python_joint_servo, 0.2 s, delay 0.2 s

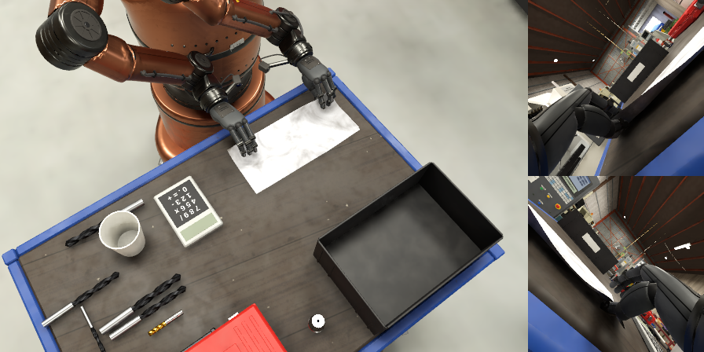R joints 24 78 21 121 -18 -85 -47, 504 -37 23, 65 14 -75, 73 15 67, 26, tips 13 22 104, 17 60 105, 4 60 105, -11 59 102. L joints -51 104 -48 131 38 -77 51, 462 174 23, 65 14 -75, -73 -14 -67, 0, tips 12 -30 105, 18 -41 105, 2 -42 106, -10 -38 102. Torso joints 133. Camera 1000 -200 930, -41 17 -90, 38 92 0
right.servo_j([0.413, 1.364, 0.368, 2.114, -0.322, -1.478, -0.813])
right.gripper.move(0.026)
right.move_thumb(0.013, 0.022, 0.104)
right.move_index(0.017, 0.060, 0.105)
right.move_middle(0.004, 0.060, 0.105)
right.move_ring(-0.011, 0.059, 0.102)
left.servo_j([-0.885, 1.809, -0.835, 2.282, 0.658, -1.335, 0.889])
left.gripper.move(0.000)
left.move_thumb(0.012, -0.030, 0.105)
left.move_index(0.018, -0.041, 0.105)
left.move_middle(0.002, -0.042, 0.106)
left.move_ring(-0.010, -0.038, 0.102)
torso.move(0.133)

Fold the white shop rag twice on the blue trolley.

right.servo_j([0.416, 1.362, 0.364, 2.136, -0.323, -1.492, -0.816])
right.gripper.move(0.029)
right.move_thumb(0.013, 0.018, 0.105)
right.move_index(0.018, 0.059, 0.105)
right.move_middle(0.004, 0.059, 0.105)
right.move_ring(-0.010, 0.060, 0.102)
left.move_thumb(0.018, -0.071, 0.079)
left.move_index(0.015, -0.017, 0.090)
left.move_middle(0.005, -0.030, 0.099)
